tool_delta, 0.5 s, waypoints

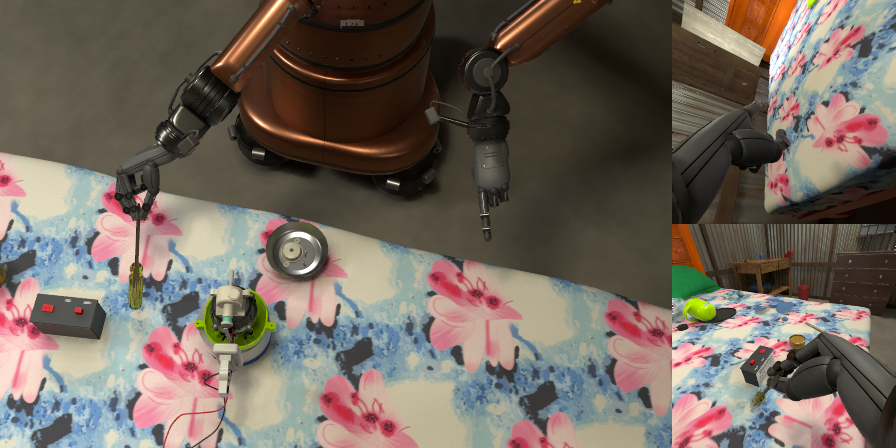R -302 1086 568, -7 64 -77, -100 1 9, 0, tips 12 32 104, 20 40 105, 6 45 105, -8 36 47. L 252 1115 600, 20 96 -20, 0 21 98, 5, tips 19 -60 89, 22 -120 82, 4 -34 54, -8 -32 49. Camera 1273, 1 89 45, 100 -1 0

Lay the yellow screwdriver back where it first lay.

R481500531500532500500t501514495i500499499m499494497r500500500 L500500500500500500499t500500500i500500500m500500500r500500500
